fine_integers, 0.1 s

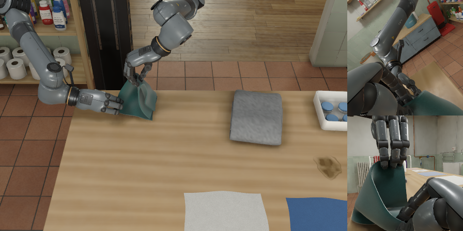R 561 127 899, -40 63 -67, 58 74 35, 2, tips 16 34 125, 24 51 125, 6 53 126, -13 48 121. L 548 198 999, 1 -12 -99, -9 99 -12, 1, tips 16 -37 123, 24 -55 125, 6 -55 125, -13 -48 121. Camera 1507 310 1803, -70 0 -71, 0 100 0
56143,12719,89891,-6177,-23450,-7396,156,1622,3380,12493,2380,5088,12503,560,5283,12648,-1264,4781,12081,54759,19757,99944,-1456,31316,-1835,114,1638,-3745,12289,2416,-5475,12507,560,-5542,12517,-1265,-4812,12132

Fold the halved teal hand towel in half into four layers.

56409,12681,91982,-6256,-24501,-7359,0,2034,6806,11014,2195,3166,11656,560,3968,11953,-1276,4732,12058,55217,20262,100834,-2558,31246,-2508,0,2077,-6388,11083,2318,-3780,11755,560,-4493,11991,-1280,-4872,12130
